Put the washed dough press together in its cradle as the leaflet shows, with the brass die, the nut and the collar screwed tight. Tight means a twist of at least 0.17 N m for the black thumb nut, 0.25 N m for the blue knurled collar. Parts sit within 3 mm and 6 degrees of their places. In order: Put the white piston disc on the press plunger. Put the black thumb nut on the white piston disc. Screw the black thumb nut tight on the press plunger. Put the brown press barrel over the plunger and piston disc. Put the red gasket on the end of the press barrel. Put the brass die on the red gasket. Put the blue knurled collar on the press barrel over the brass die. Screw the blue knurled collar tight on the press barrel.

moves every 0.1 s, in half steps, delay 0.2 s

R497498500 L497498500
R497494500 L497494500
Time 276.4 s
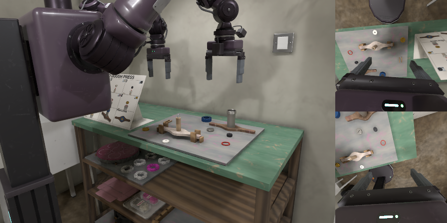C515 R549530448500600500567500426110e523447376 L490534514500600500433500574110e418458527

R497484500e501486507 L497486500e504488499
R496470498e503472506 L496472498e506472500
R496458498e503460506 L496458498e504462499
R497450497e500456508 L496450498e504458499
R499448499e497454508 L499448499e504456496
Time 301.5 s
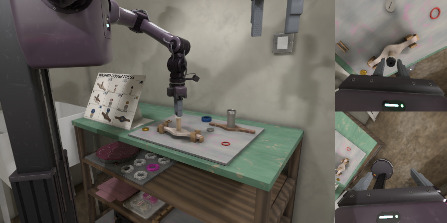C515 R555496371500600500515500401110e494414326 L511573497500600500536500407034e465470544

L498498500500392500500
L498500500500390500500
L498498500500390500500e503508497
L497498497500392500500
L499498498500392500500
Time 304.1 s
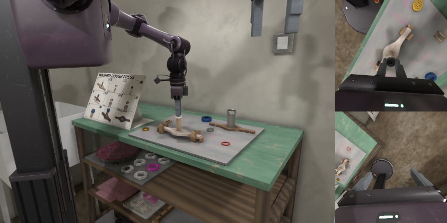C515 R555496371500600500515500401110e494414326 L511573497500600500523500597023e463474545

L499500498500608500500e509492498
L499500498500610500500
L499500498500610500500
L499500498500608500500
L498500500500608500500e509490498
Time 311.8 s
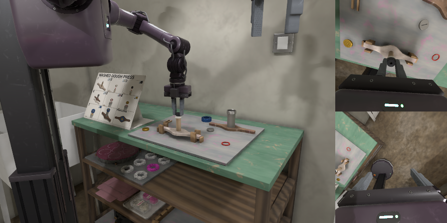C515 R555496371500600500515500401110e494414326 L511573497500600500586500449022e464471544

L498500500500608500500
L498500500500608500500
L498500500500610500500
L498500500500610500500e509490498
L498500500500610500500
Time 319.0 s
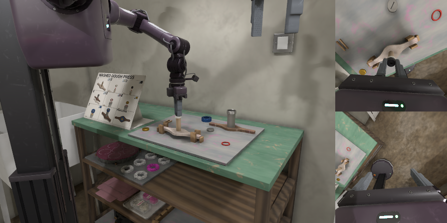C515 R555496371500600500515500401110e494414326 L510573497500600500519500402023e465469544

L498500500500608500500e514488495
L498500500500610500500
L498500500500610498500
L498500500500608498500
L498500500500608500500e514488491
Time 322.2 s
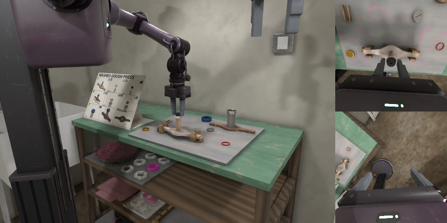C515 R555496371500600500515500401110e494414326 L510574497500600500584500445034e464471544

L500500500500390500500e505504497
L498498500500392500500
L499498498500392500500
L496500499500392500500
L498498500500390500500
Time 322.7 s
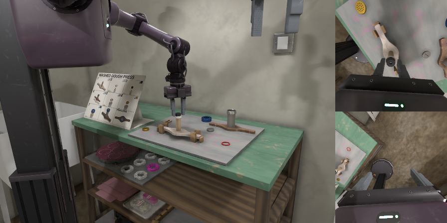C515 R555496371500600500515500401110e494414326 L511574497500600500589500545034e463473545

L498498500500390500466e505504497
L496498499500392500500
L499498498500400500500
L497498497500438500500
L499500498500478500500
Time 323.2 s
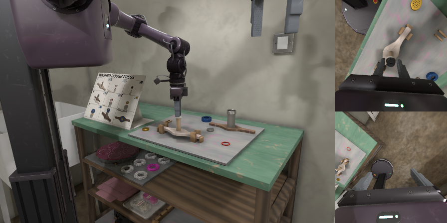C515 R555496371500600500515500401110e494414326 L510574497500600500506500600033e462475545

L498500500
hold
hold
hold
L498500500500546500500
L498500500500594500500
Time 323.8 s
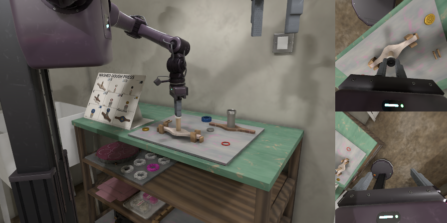C515 R555496371500600500515500401110e494414326 L510574497500600500478500597023e462476545

L498500500500608500500e509492498
L498500500500608500500
L499500498500610500500
L499500498500610500500e511492496
L499500498500610500500
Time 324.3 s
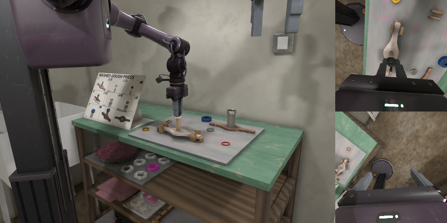C515 R555496371500600500515500401110e494414326 L510574497500600500560500580023e462474545

L498500500500608500500
L498500500500608500500
L498500500500610500500e511490496
L498500500500610500500
L498500500500610500500
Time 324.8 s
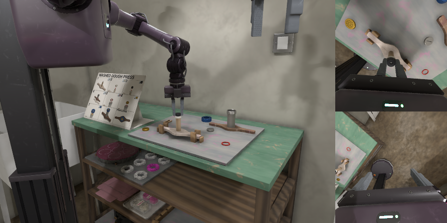C515 R555496371500600500515500401110e494414326 L510574497500600500600500499023e463473545

L498500500500608500500
L498500500500608500500
L498500500500610500500e511490496
L498500500500610500500
L498500500500610500500
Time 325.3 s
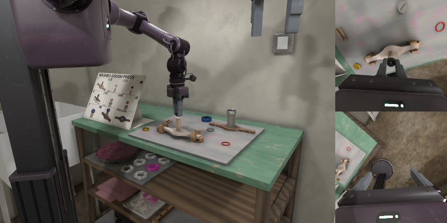C515 R555496371500600500515500401110e494414326 L510574497500600499540500408023e464471544

L496500499500610498500
L496500499500612498500e512486495
L498498500500612500500
L500498498500612500500
L499498498500604500500
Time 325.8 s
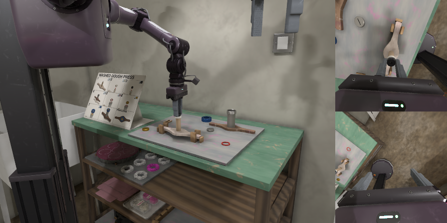C515 R555496371500600500515500401110e494414326 L510574497500600500450500413023e466468544

L498498500500566500500
hold
hold
hold
L498498500500514500500
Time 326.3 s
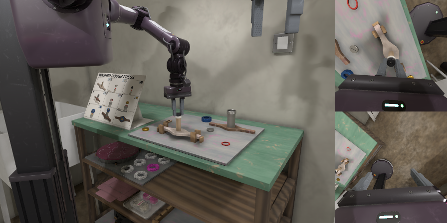C515 R555496371500600500515500401110e494413326 L510574497500600500406500467022e467466544

L499498498500526500500
L499498498500520500500
hold
hold
L498498500500502500514
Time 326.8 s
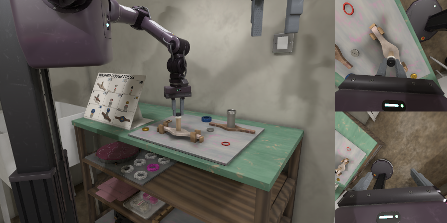C515 R555496371500600500515500401110e494413326 L510574497500600500403500477022e467466544

L498498500500502500511
hold
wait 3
L499496498500500500531
L500482498500498500500
L506466499500490498500
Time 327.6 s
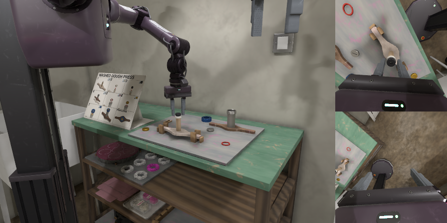C515 R555496371500600500515500401110e494413326 L510574497500600500402500478033e467466544

L525464506500472498500
L548470514500456500500
Re505502505 L570476519500444500500e540488481
L579484521500436502500
L583488522500434500500
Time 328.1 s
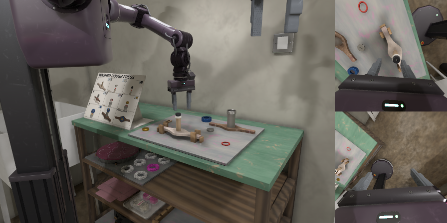C515 R554496371500600500515500401110e494413326 L516567499500600500409500460062e468464543

L581492523502434500500
L579494523502434500500
L577498522500434498500
L579502523500434498500
L581504523500436498500
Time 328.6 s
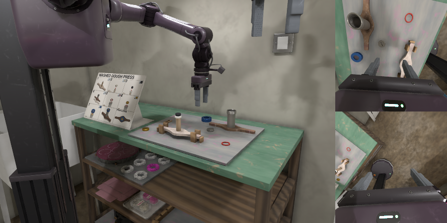C515 R555496371500600500515500401110e494414326 L539564505499600500450499413064e480464536

L583506522500436498500
L581510521500436498500
L573514520502440500500
L561514519502448500500
L544518515500460498500
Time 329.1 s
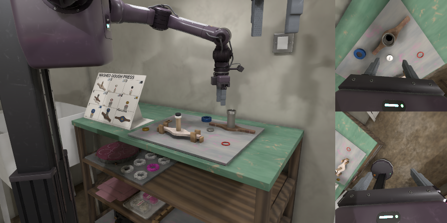C515 R555496371500600500515500401110e494414326 L560566511500600499505499400064e494469523

L526520510500470498500
L509514504502484499500
L500508500
L493504502500500498500
L492502500
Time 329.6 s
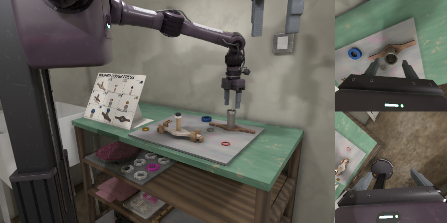C515 R555496371500600500515500401110e494414325 L575571515499600500544500410064e505477505

hold
hold
hold
hold
hold
L490510500
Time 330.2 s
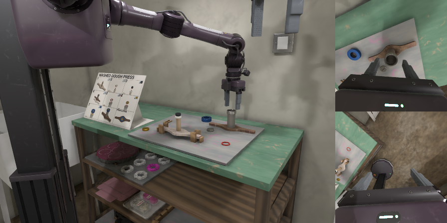C515 R555496371500600500515500401110e494414325 L575572515500600500544500410064e505478505

L488524499
L488530497
L490528498500500500460
L493522496500500500460
L493512496500500500460
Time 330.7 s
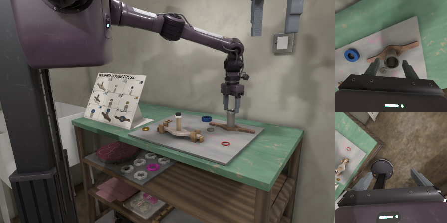C515 R555496371500600500515500401110e494414325 L574578515500600500544500410064e505481503

L493504496
L490498498502498499460e499500504
L490496498500500498460e498496510
L490498500500500500490
L490496500500500500490
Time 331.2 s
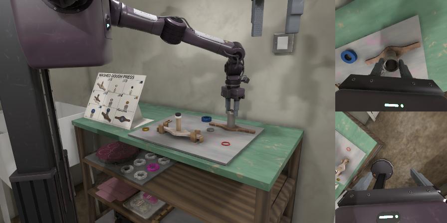C515 R555496371500600500515500401110e494414325 L574581515500600500545500411043e506484498

L490496498500500500490
hold
hold
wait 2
L481484495
L469470493500498500500
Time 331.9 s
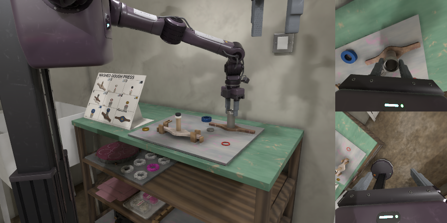C515 R555496371500600500515500401110e494414325 L574581515500600500544500410043e506484498

L457454492
L444450487
L436448483
L423446478e447466568
L414444473e446452561
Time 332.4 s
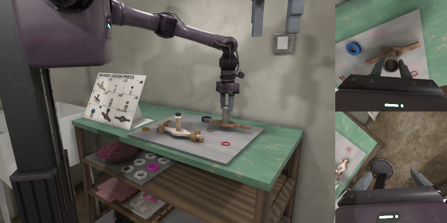C515 R555496371500600500515500401110e494414325 L566573513500600500545500411043e497477519

L410444472e447448551
L409444474e449446541
L408448474e450450535
L408452472e455458526
L406456471500498502500e451474525
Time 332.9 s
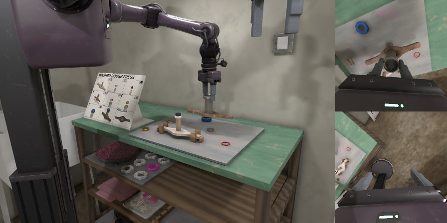C515 R555496371499600500515500401110e494414325 L544559507501600500545500411043e480464536

L406460473e449478523
L407470476e450480521
L417482476
L439504481
L464518487
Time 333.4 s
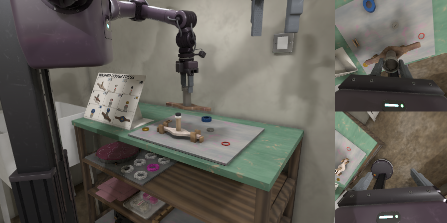C515 R555496371500600500515500401110e494414326 L519548500501600500546500411043e464456544

L485518494
L497510497
L500504498
hold
hold
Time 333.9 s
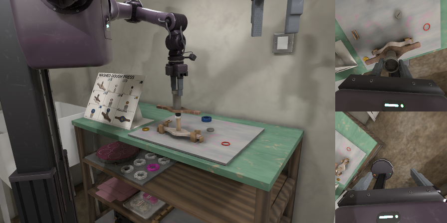C515 R555496371500600500515500401110e494414326 L510551497500600500546500411043e460458546

hold
hold
hold
hold
L500498498500502500500
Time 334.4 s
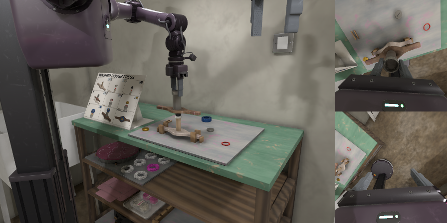C515 R555496371500600500515500401110e494414326 L510551497500600500546500411043e460458546

L502500499500504500500
L500506498
L499514498
L499518498
L499520498
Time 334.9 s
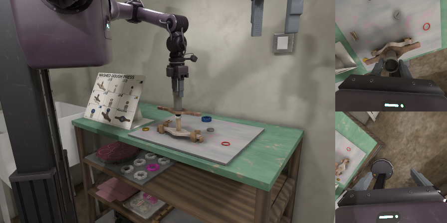C515 R555496371500600500515500401110e494414326 L511553497500600500545500410043e461458546

L496532499
L496544499
L498552500
L500552500e523510491
L498542500
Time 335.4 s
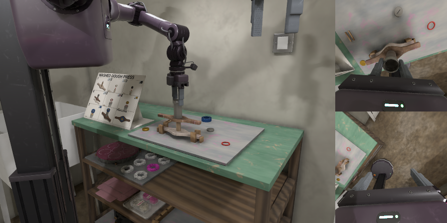C515 R555496371500600500515500401110e494414326 L511563497500600500545500410043e464461545

L498526500
L496518499
L496518499500500498514
L497512497500500498512
L499506498500500500500
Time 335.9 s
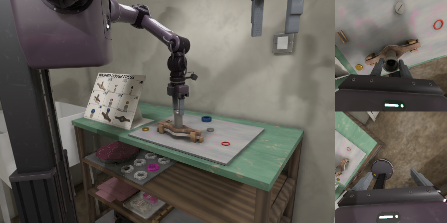C515 R555496371500600500515500401110e494414326 L511573497500600500545500411043e467464543

hold
hold
hold
hold
hold
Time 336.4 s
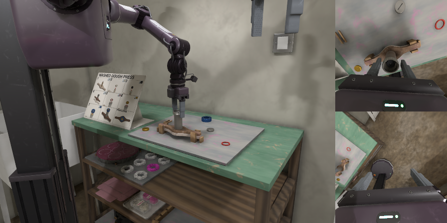C515 R555496371500600500515500401110e494414326 L511574497500600500545500411055e468465543

hold
L496474499
L499452496
L511448488
L529456482
L555478468
L576502456
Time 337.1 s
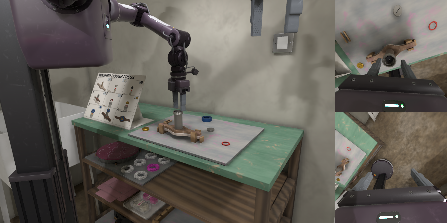C515 R554496371500600500515500401110e494414326 L513565496500600500545500410055e467463544

L586524451
L586536451e588512435
L579544453
L576548458
L571552459
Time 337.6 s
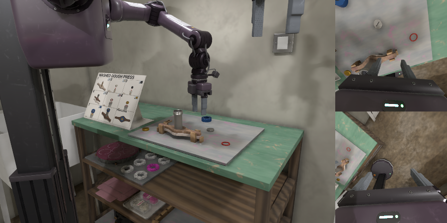C515 R555496371500600500515500401110e494414326 L535570484499600500545500411055e487463531

L571554461
L561560467
L548564472
L528556484
L514544495
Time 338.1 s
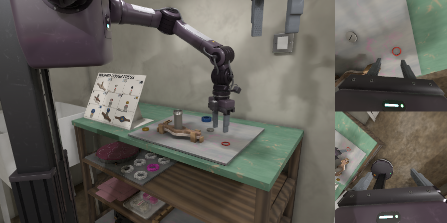C515 R555496371500600500515500401110e494414325 L554586474499600500545500411055e502474511

L504528501
L498514501
hold
L498500501
hold
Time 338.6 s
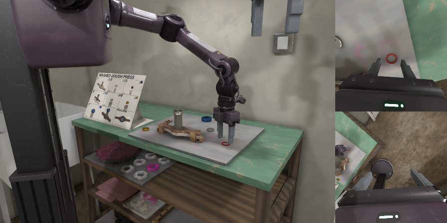C515 R555496371500600500515500401110e494414325 L557595472500600500545500410055e505481503

hold
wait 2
L497498503
hold
L495498503
hold
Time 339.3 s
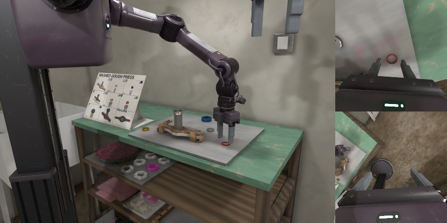C515 R555496371500600500515500401110e494414325 L557595472500600500545500411055e505481503

hold
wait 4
L500508498
L503516495500500500476
L501516496
L499510498
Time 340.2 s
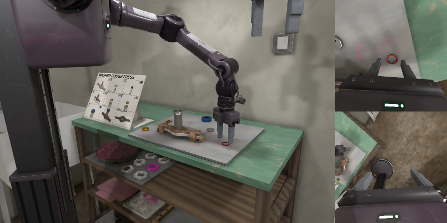C515 R555496371500600500515500401110e494414325 L558596472500600500545500410055e505482502

L498504500
hold
L496500501
hold
L498498501500500500496
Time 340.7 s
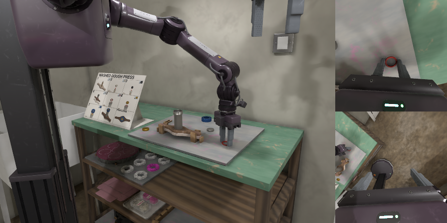C515 R555496371500600500515500401110e494414325 L558599471500600500545500411034e505484500

hold
hold
L488476505
L474452512
L455436524
L434428534e469446577
